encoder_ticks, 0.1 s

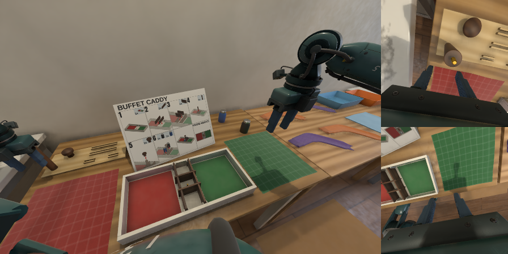R joints 104 40 -85 93 -78 103 -155, 476 -187 263, 0 0 -100, 50 -87 0, 45. L joints 79 102 -87 83 93 -83 11, 281 653 101, -1 0 -100, 50 -86 0, 55. Torso joints 341. Base. Camera 115 17 502, 78 16 -61, 20 -98 0
3230,2506,1082,3107,1158,3223,280,45,2945,3205,1062,2988,3109,1103,2173,55,341,0,0,2048

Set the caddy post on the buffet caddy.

3230,2505,1082,3106,1158,3223,280,45,2943,3192,1063,2972,3107,1106,2169,55,341,0,0,2048
